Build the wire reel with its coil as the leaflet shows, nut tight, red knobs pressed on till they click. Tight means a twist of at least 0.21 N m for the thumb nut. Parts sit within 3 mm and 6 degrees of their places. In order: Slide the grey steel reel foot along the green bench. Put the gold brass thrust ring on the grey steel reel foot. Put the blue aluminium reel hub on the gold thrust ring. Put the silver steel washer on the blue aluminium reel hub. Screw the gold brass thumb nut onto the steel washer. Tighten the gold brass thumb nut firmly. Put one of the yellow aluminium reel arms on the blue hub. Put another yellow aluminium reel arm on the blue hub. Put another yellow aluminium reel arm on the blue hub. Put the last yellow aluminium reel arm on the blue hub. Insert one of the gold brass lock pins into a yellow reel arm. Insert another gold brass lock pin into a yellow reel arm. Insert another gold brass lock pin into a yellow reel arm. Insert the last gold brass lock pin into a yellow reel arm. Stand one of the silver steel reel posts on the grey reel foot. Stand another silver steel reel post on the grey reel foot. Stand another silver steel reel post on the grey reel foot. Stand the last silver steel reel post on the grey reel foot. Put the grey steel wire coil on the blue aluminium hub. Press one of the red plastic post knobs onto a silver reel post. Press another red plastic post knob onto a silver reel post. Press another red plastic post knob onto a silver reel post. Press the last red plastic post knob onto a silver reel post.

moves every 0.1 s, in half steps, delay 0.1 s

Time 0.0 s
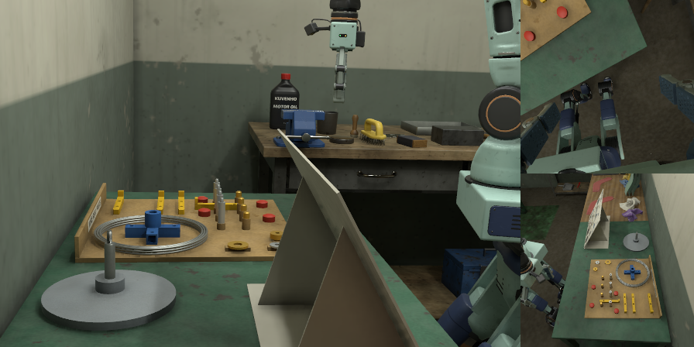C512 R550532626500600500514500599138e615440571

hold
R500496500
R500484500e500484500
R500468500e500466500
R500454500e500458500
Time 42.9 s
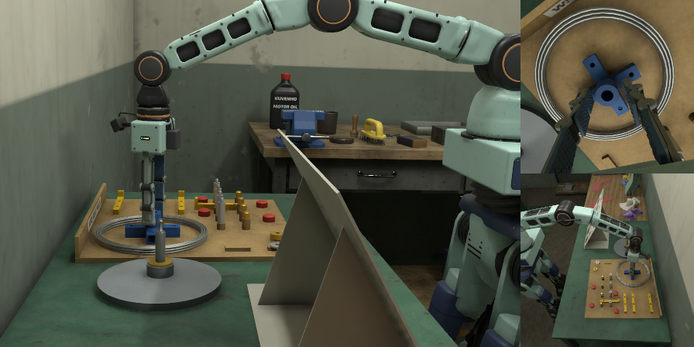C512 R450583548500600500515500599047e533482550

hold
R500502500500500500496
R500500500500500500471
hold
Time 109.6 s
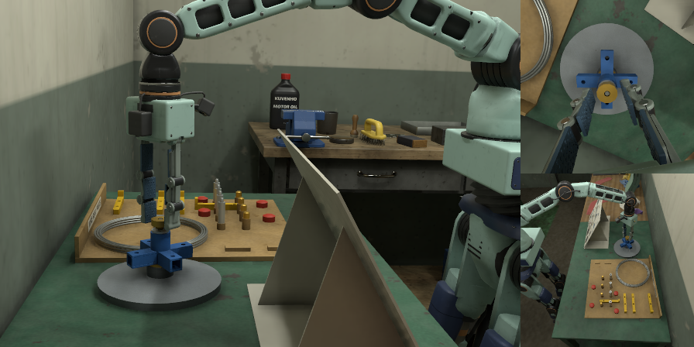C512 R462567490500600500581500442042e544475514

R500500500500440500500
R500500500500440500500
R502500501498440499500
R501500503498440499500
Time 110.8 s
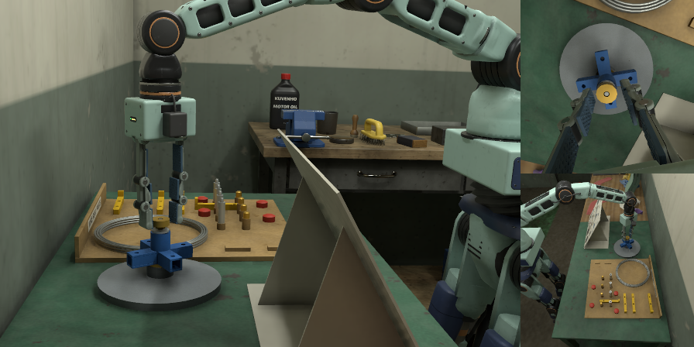C512 R462567490501600500571499570042e542474519

R500500500500440500500
R502500501500440500500
R500500500500440500500
R500500500500438500500
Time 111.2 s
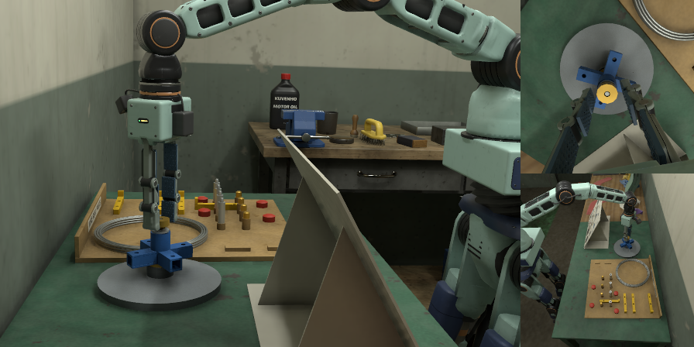C512 R462567490501600500533499594042e541474521

R500500500500438500500
R500500500500438500500
R500500500500440500500
R500500500501440498500
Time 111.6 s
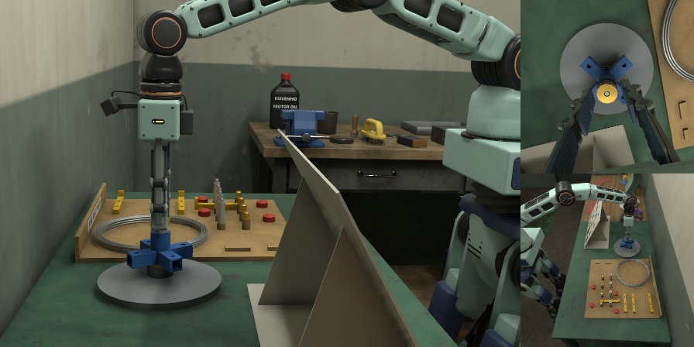C512 R462567490500600501487499599042e541474522

R500500500500438500500
R500500500500454500500
R500500500500478500500
hold
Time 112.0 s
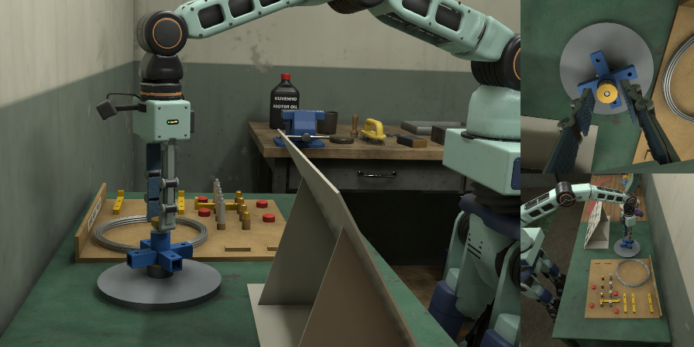C512 R462567490500600501447499585042e540474524

R500500500
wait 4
R500500500500500500460
R500500500500500500460
R500500500500500500460
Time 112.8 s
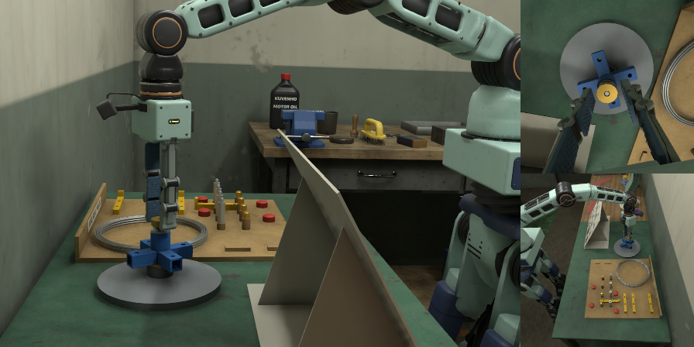C512 R462567490500600501445499584042e540474524

R500500500500500500465
hold
hold
hold
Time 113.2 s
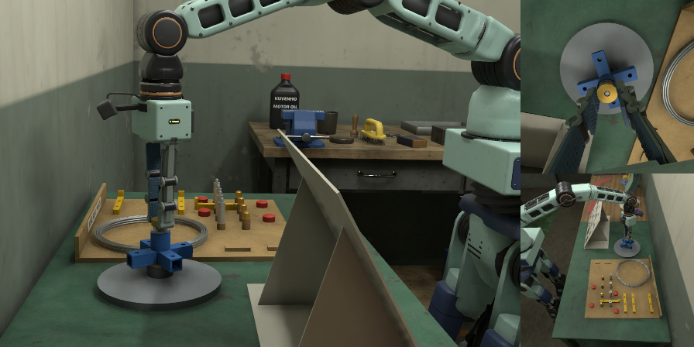C512 R462567490500600501445499584027e540474524

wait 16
R500500500500518500500
R500500500500550500500
R500500500500572500500
R500500500500580500500
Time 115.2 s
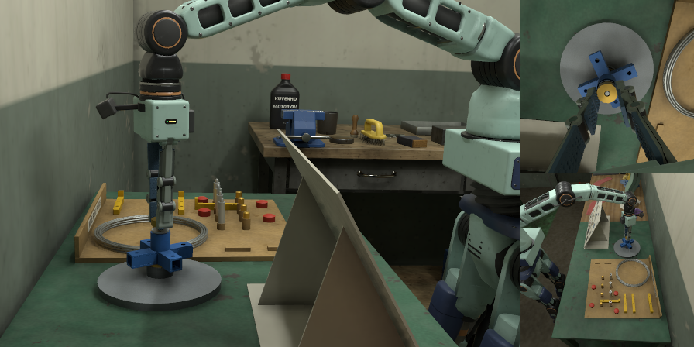C512 R462567490500600501460499592027e540474523

R500500500500580500500
R500500500500578500500
R500500500500580500500
R500500500500580500500
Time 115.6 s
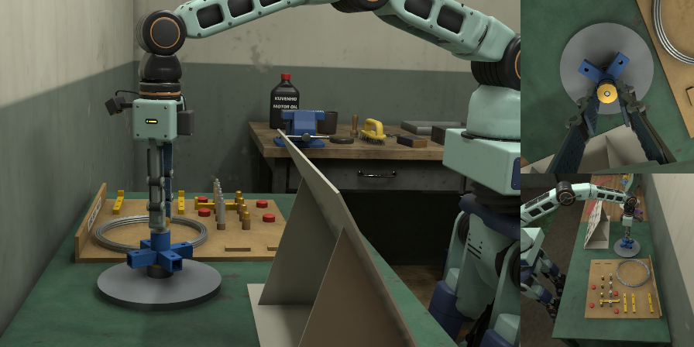C512 R462567490501600500519500598027e541474521

R500500500500578500500
R500500500500578500500
R500500500500578500500
R500500500500578500500
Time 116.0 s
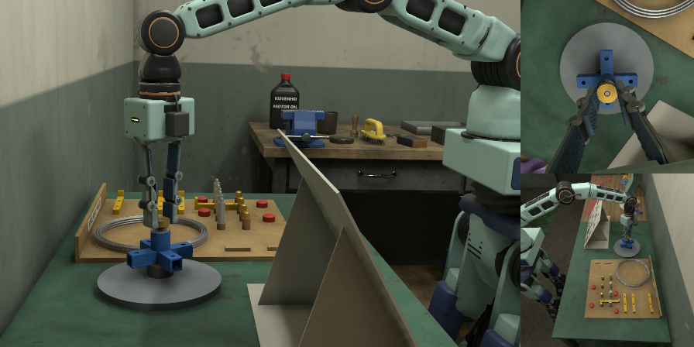C512 R462567490501600500571499571027e542474519

R500500500500578500500
R500500500502578501500
R500500500502580501500
R500500500500580500500
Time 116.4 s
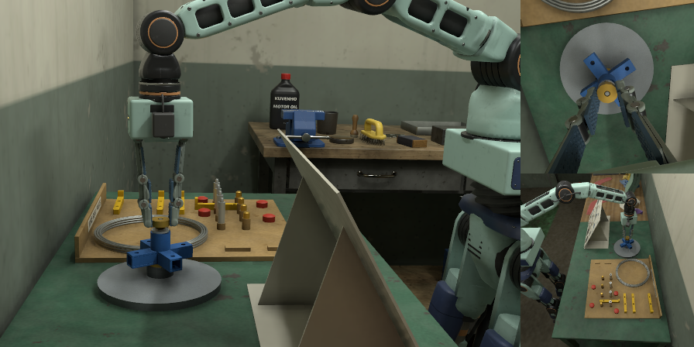C512 R462567490501600500598499519027e543474517

R500500500500578500500
R500500500500578500500
R500500500500580500500
R500500500500580500500
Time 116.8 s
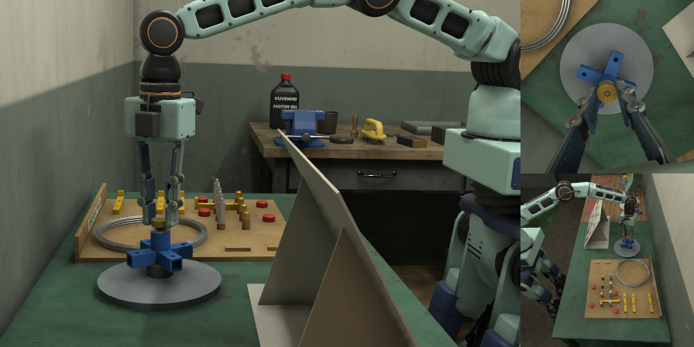C512 R462567490500600499592499460027e543474515

R500500500501578498500
R500500500501560498500
R500500500500528500500
R500500500500508500500
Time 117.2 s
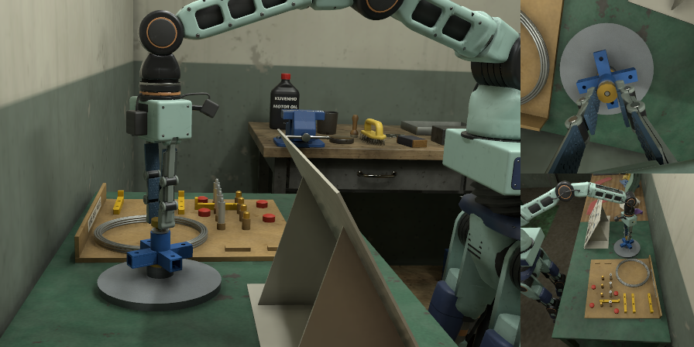C512 R462567490500600499558499418027e544475513

hold
hold
R500500500500500500515
hold
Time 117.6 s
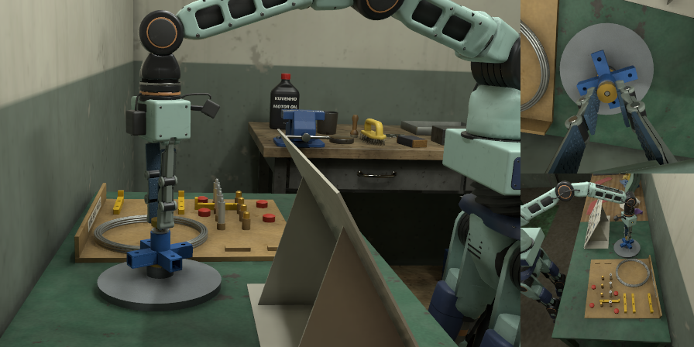C512 R462567490500600499555499416027e544475512

hold
hold
hold
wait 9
R500500500500486500500
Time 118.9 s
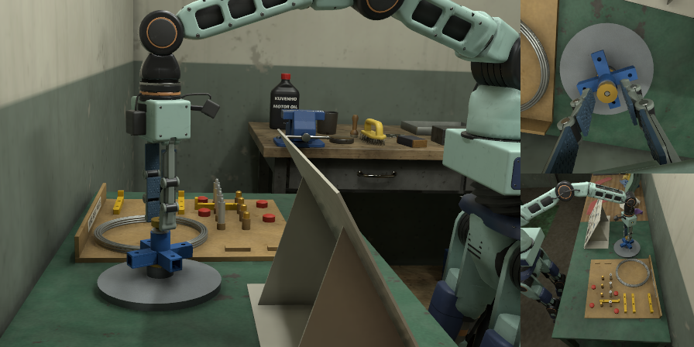C512 R462567490500600499555499416042e544475512

R500500500500462500500
R500500500500444500500
R500500500500438500500
R500500500500438500500
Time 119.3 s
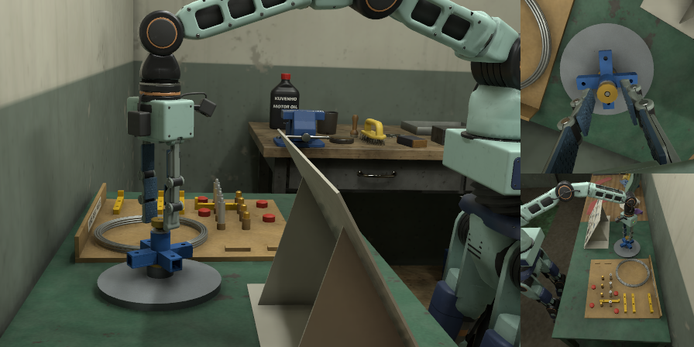C512 R462567490500600499573499432042e544475513

R500500500500440500500
R500500500498438499500
R500500500498440499500
R500500500500440500500
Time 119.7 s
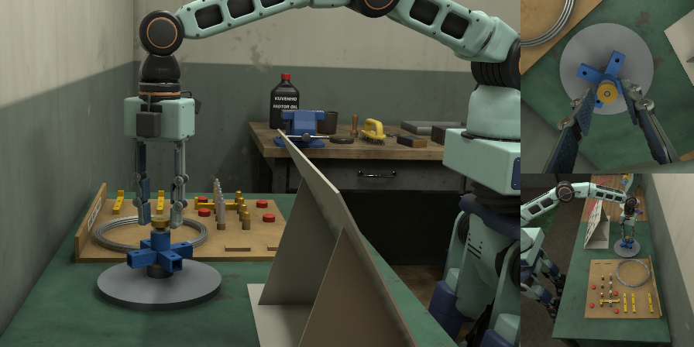C512 R462567490501600499598499479042e543475515

R500500500500440500500
R502500501500438500500
R502500501500440500500
R500500500500440500500
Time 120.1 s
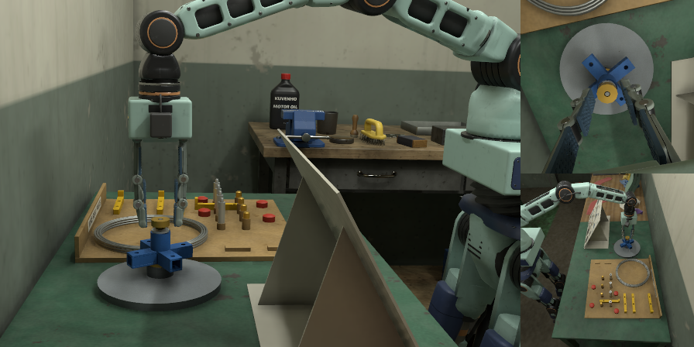C512 R462567491501600500597499524042e542475517

R500500500500438500500
R499500502500440500500
R500500500500440500500
R500500500500438500500
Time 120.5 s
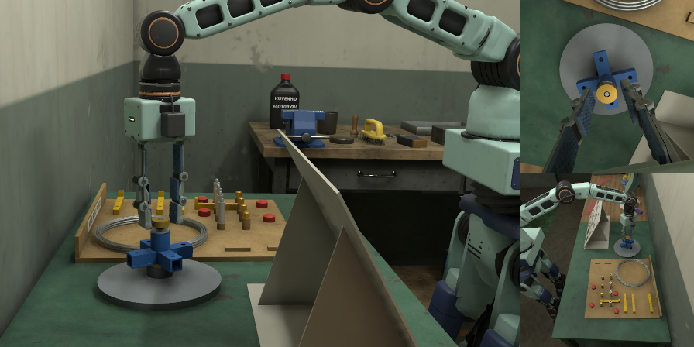C512 R462567491501600500576499565042e542474518

R500500500500440500500
R500500500500440500500
R500500500500440500500
R500500500500438500500
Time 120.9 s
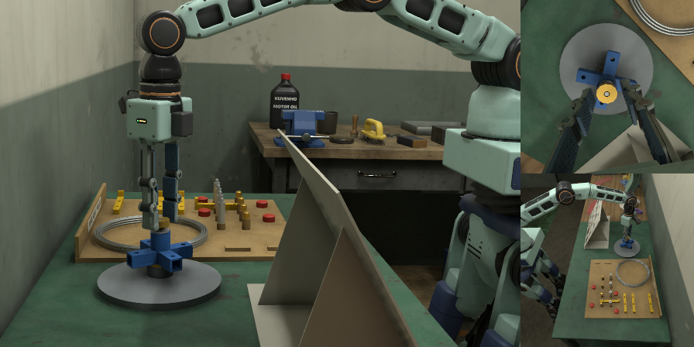C512 R462567490501600501538499592042e541474520

R501500498500438500500
R501500498500440500500
R498500499500440500500
R497500501500440500500
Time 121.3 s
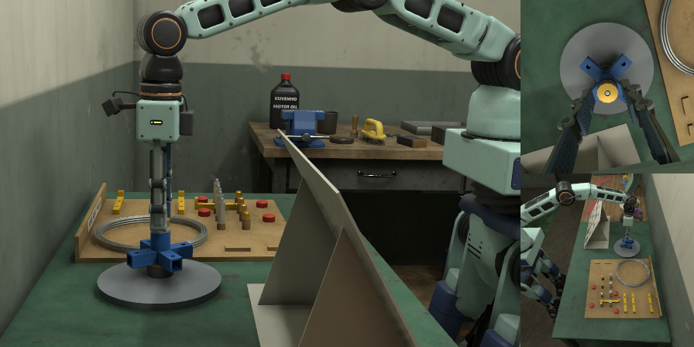C512 R462567490500600501493499600042e541474521

R500500500501438498500
R503500499501438498500
R500500500500454500500
R499500502500478500500
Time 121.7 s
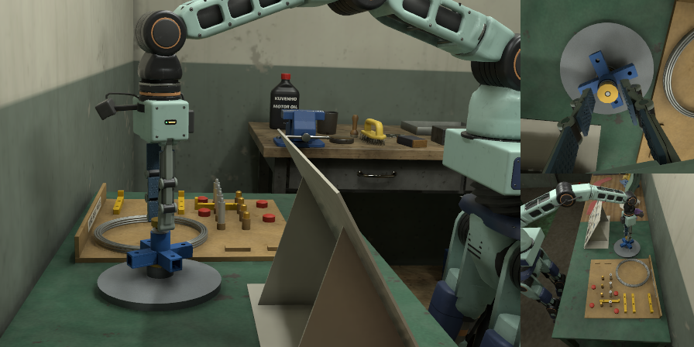C512 R462567490501600501450499586042e540474523

hold
hold
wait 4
R500500500500500500460
R500500500500500500460
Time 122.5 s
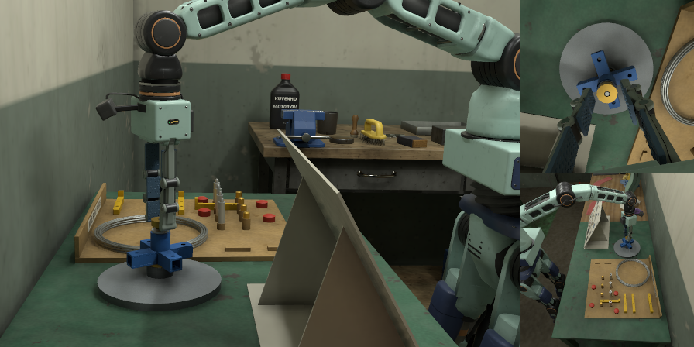C512 R462567490500600501445499584042e540474523

R500500500500500500460
hold
hold
hold
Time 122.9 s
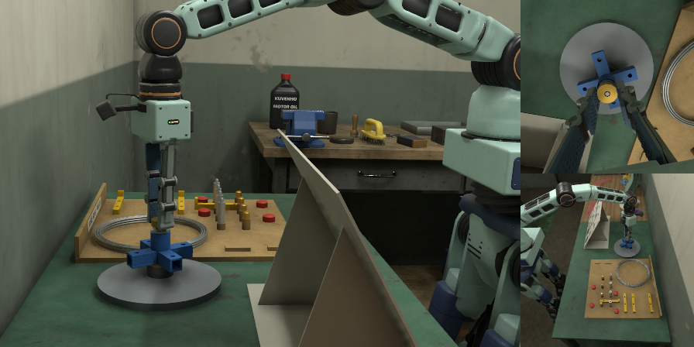C512 R462567490501600501445499584027e540474523

hold
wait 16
R500500500500518500500
R500500500500550500500
R500500500500572500500
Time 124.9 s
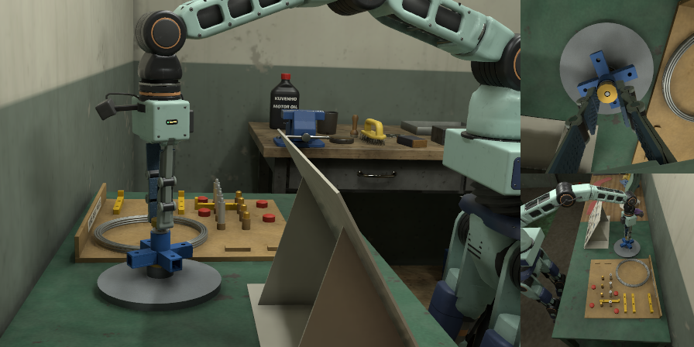C512 R462567490501600501454499589027e540474523

R500500500500578500500
R500500500500578500500
R500500500500580500500
R499500502500580500500
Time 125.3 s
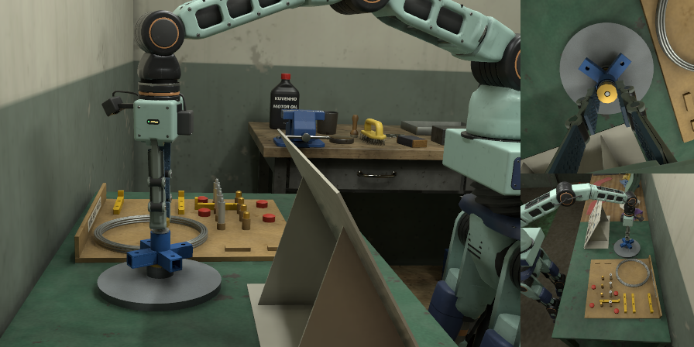C512 R462567490501600501512499599027e540475521

R499500502500578500500
R500500500500578500500
R500500500502580501500
R500500500502578501500
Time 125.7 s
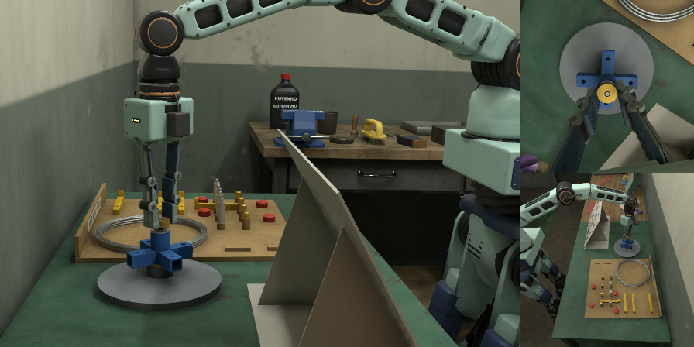C512 R462567490501600500566499576027e541475519

R500500500502578501500
R500500500502580501500
R500500500502580501500
R502500501502578501500
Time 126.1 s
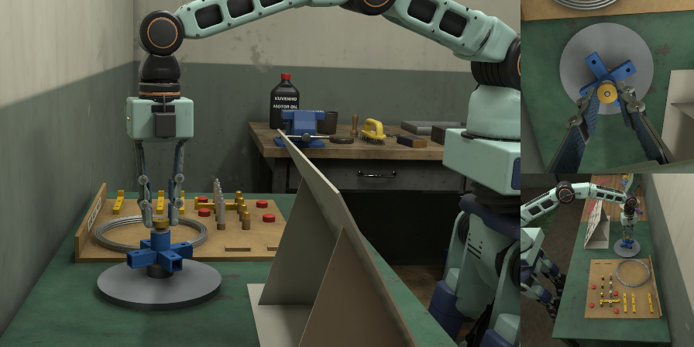C512 R462567490501600499597499525027e542475517

R502500501500578500500
R500500500501580498500
R500500500501580498500
R500500500500578500500
